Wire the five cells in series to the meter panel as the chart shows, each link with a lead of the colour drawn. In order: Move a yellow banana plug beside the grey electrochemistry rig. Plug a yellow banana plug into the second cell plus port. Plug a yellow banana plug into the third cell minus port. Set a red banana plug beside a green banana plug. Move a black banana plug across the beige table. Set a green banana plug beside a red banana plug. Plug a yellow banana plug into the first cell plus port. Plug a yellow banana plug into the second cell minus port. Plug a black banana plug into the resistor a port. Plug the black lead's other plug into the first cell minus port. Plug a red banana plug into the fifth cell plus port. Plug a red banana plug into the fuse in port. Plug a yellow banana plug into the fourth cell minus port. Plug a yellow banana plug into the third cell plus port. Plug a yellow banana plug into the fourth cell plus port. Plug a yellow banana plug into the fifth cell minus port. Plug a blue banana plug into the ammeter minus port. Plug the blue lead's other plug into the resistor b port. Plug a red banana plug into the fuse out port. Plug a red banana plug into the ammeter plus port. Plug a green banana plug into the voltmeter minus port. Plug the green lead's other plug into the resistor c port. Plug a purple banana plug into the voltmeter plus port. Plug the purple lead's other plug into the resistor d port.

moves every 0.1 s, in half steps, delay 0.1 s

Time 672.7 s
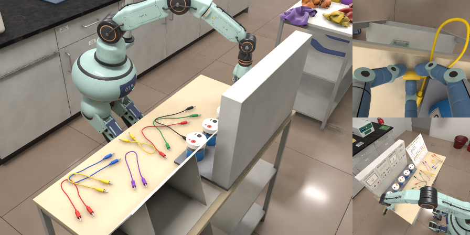C537 R581743620501600500554500416015t500484644i513506643m486508644e506639638

Ri494499498m509495496
Ri494500498m508495496
Rt500505499
hold
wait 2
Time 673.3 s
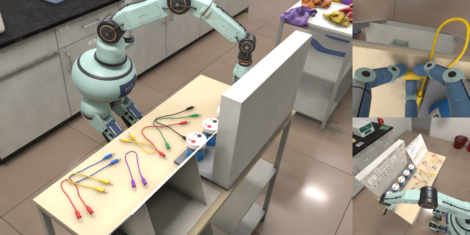C537 R581743620501600500554499416014t500485644i512505643m486508644e506639638

R500494500i493501498m509493496
R500482500500498500500
R494468500500490500500t500505498i492500498m510492495
R488462498500484500500
R477462499500476500500m511492494
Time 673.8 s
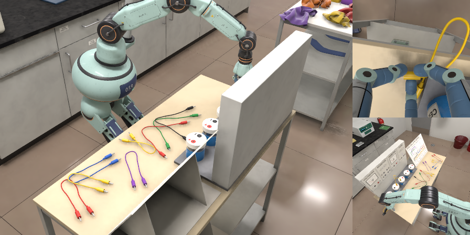C537 R580738620501600500558499419014t500485645i511506644m486508645e504635638

R469466499500470500500
R462470501500466500500
R460474502499466502500
R458476502499466502500
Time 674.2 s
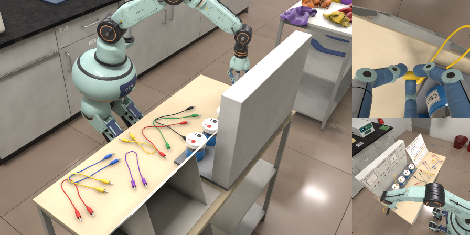C537 R573731620501600500575499434013t500485645i511506644m486507645e498626639

R458478500500466500500
R459478498500468500500
R461478497501468502500
R463478497501466502500i494501498m512492493
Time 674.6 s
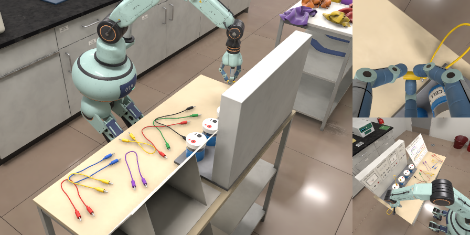C537 R564726620501600500589499455013t500485645i511506644m486507645e491618639

R463480497499466502500
R463482497500466500500
R464482495500466500500
R466484494499468502500
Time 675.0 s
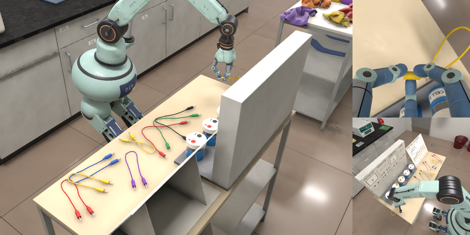C537 R556722620501600500598499479013t500485645i511506644m486507645e484612640

R467486492499466502500
R466490490500466500500
R466492488500466500500
R469492486499468502500
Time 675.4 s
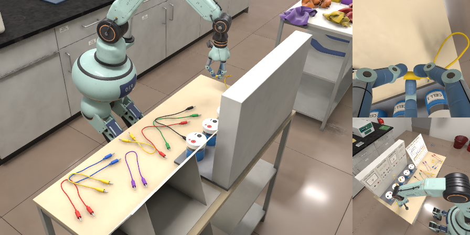C537 R549719618501600500600499504013t500485645i511506644m486507645e479608640

R472490483499468502500
R470490481502466501500t499505498i495501498m513492492
R469492478502466501500
R470494476499468502500
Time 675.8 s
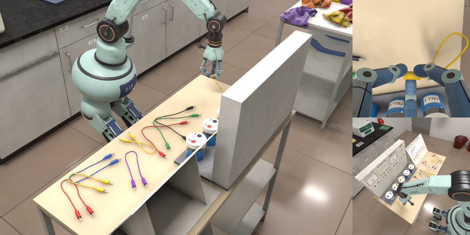C537 R542717614501600501596499529013t500485645i511507644m486507645e474605639

R474496475498472501500
R481498482500478500500
R487498488500486500500
R494498492
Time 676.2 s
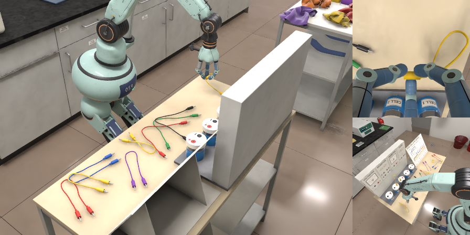C537 R537717610500600501588499547013t500485645i511507644m486508645e472604639

R499500498500498500500
hold
hold
R502504499500496500500
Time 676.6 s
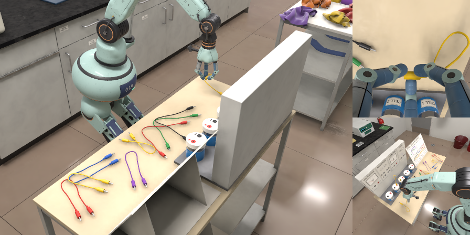C537 R537716609500600501588499548013t500485645i511507644m486508645e472604639

R506508495500490500500
R509512490500482500500
R510514488500474500500
R512516487500470500500
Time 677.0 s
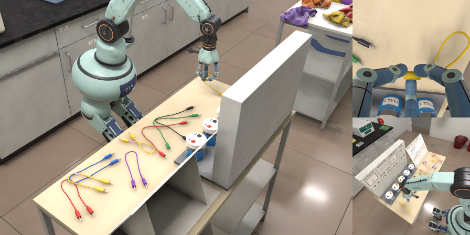C537 R538718608500600501582499557013t500485645i511507644m486508645e474606637

R514518488500466500500t499504498i495502498
R512520487500466500500
R510520488498466499500
R512520489498466499500
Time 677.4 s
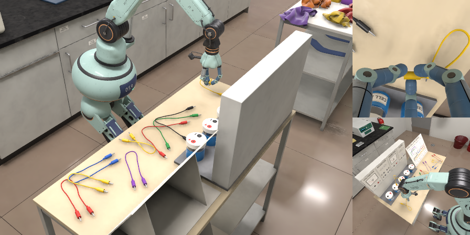C537 R541722605500600501565499576014t500485645i511507644m486508645e478609635

R516518490500466500500
R514522490500466500500
R513522491500466500500
R512518493501466498500
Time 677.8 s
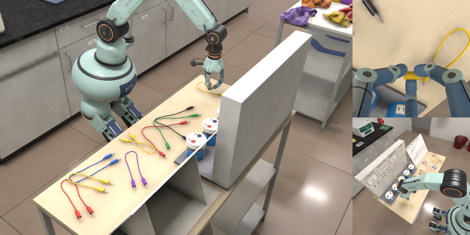C537 R544727603500600501544500590014t500485645i511507644m486508645e482613633

R510516495501466498500
R510514495500468500500
R511514497500468500500
R511516497498466499500
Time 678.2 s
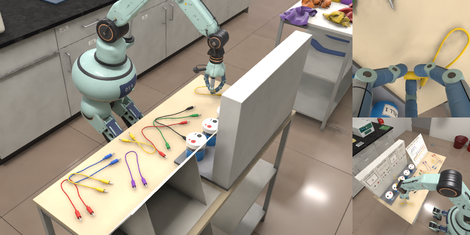C537 R546730601500600501520499598014t500485645i511507644m486508645e484616631

R510518495498466499500
R511520493500466500500
R512522493500468500500
R510526495500470500500t499504498i496502499m513491492
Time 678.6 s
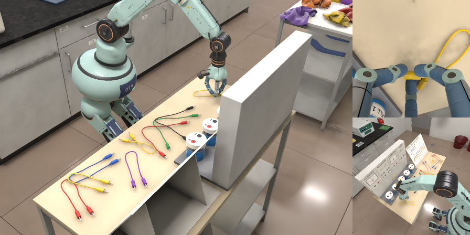C537 R549734600500600500494500600014t500485645i511507644m486508645e488619630

R508526494500472500500
R508526494500480500500
R506524495501490498500
R502514499
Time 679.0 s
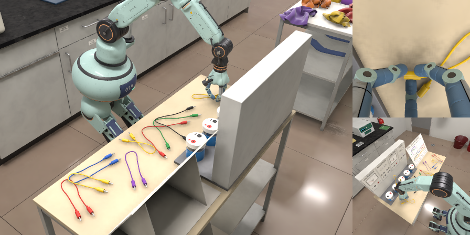C537 R551740599499600501477499597014t500485644i512507644m486508645e491623628

R500504500
hold
hold
R500502500
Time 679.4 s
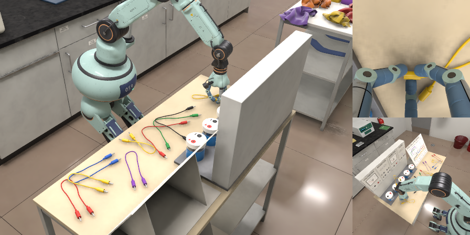C537 R551741599500600501476499597014t500485644i512507644m486508645e491623628

R500502500499500502500t499503499i496502499m510493494
R502502501t500501500i499501500m503497498
R502502501t500499500i501501500m499501500
Rt500497500i503502500m497502500
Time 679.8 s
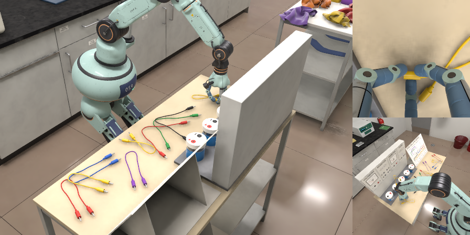C537 R551742599499600501476499597015t500484645i512507645m485508645e491624628

hold
hold
Rt500498501i504502501m498501501
Rt500497501i504502501m498501501
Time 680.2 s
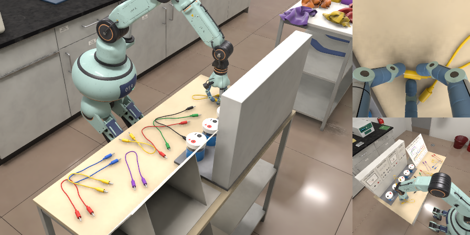C537 R551742599499600500476499597021t500481645i515509645m483510645e491624628

Rt500496501i504502501m498501501
Rt500497501i503502502m498501501
Ri502501501
hold
R500496500i501500500
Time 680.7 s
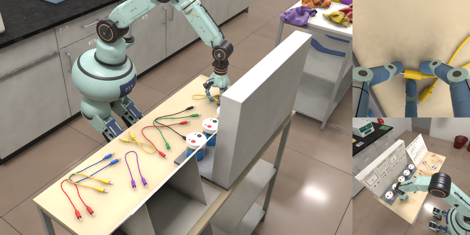C537 R551742599499600500476499597029t500477646i519511646m481511647e491624628

R500490500
R499484502
R498480501
R498478499
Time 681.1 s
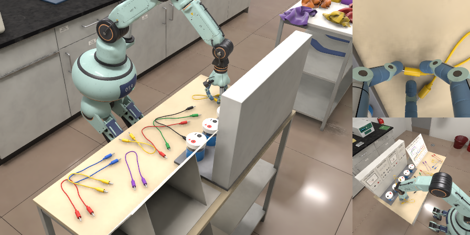C537 R551739599499600500476499597029t500477646i520511646m481511647e490622629

R500478500i499500500m501500500
R502484501496498501500t500504499i495497498m505497498
R501494502489496503500t500500501i499500500m501500500
R501500504482494505500t500503499i496498498m505497498
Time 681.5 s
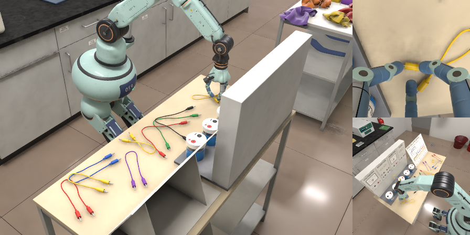C537 R551735599498600496475503597024t500479646i517510646m483510646e489620630

R503500505477492508500t500500501i501501501m499501501
R501498504471490506500
R500498506469490505500
R502498507468490503500
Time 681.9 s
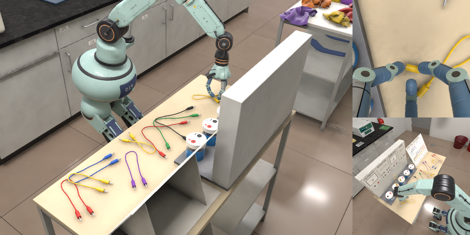C537 R551735599495597477468520593025t500479647i518511646m483510646e490619636

R503498505468488501500
R501498504471486500500m499500500
R501498504473486498500
R501498504476486497500
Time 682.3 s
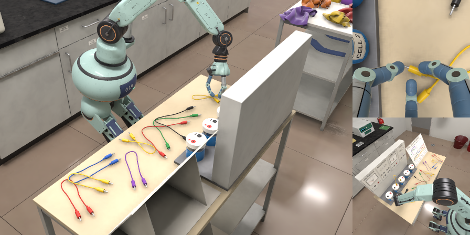C537 R551734600498590456460539583025t500479647i518511646m482510647e491618641

R499500504476486495500
R497500503477484493500
R497500503480484492500
R497500503484484491500
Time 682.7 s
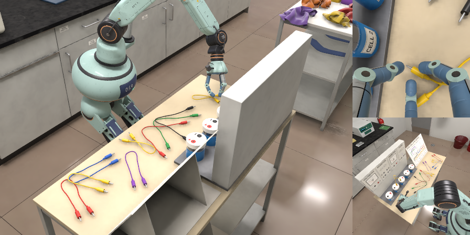C537 R551734600508581442453554570026t500479647i518511646m482510647e490617644

R498500501486484490500
R498500501487484488500
R496500501489484488500
R498498501493484488500
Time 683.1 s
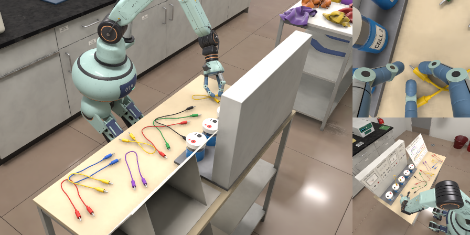C537 R551734600522574437450564558026t500479647i518511646m482510647e489615645

R498498501495484488500
R498498501497484489500
R498500499500484487500
R497500497502486486500
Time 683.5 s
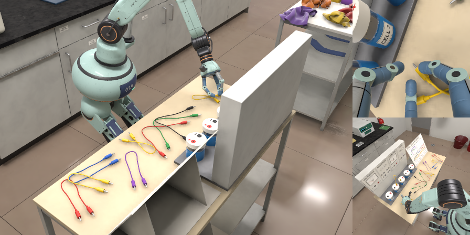C537 R551733601536570439450570551026t500479647i518511646m482510647e487613644

R496500499504488487500
R496498501505488489500
R496498501505488491500
R496498499504492493500
